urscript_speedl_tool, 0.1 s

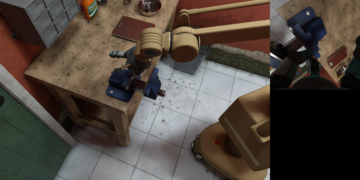R -18 654 500, -30 91 28, -11 -33 94, 72, tips 0 -17 119, 83 48 108, -23 13 122. Camera 1680, -1 86 51, 100 1 0

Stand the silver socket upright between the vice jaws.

speedl(in_tool([-0.025, -0.063, -0.002, 0.00, 0.00, 0.00]), a=5)
rq_move(145)
set_thumb([0.000, 0.000, 0.000])
set_index([0.000, 0.000, 0.000])
set_middle([0.000, 0.000, 0.000])
